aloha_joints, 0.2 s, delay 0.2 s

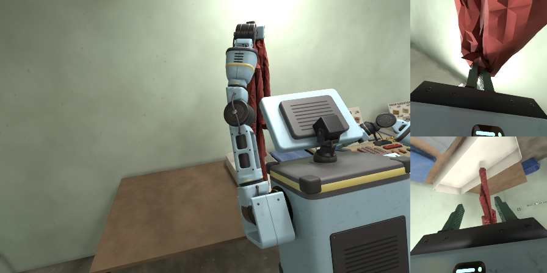R joints 119 100 -71 128 129 -66 -26, 352 -329 406, 43 66 -62, -84 54 0, 69. L joints 161 3 -55 27 79 -59 6, 539 53 957, 85 -53 5, 53 85 0, 8. Torso joints 465. Base. Camera -427 480 906, 91 -14 -40, -19 -98 -9
[2.812, 0.044, -0.954, 0.466, 1.376, -1.029, 0.103, 0.07, 2.069, 1.751, -1.238, 2.239, 2.252, -1.156, -0.454, 0.63, 0.465, 0.000, 0.000, 0.000]

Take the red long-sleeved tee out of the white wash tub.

[2.809, 0.050, -0.954, 0.476, 1.375, -1.025, 0.106, 0.07, 2.069, 1.749, -1.237, 2.241, 2.250, -1.155, -0.450, 0.63, 0.465, -0.006, 0.038, 0.000]
